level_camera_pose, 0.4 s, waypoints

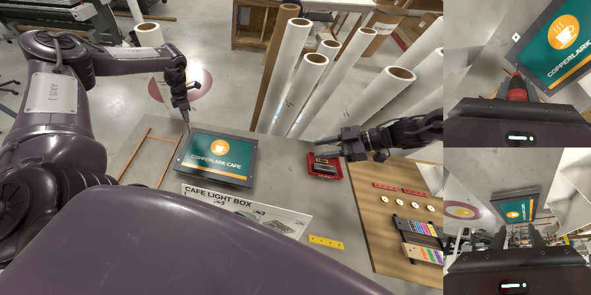R 350 455 284, -67 71 22, -31 -1 -95, 47. L -182 542 536, 0 100 -1, 41 0 -91, 29. Base. Head 23 57. Camera 1630, 0 84 54, 100 0 0
R587614321433571522469499405047 L455635384500600499541500409029 B500500500 E500500

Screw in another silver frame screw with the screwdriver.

L454637384500600500492500400000
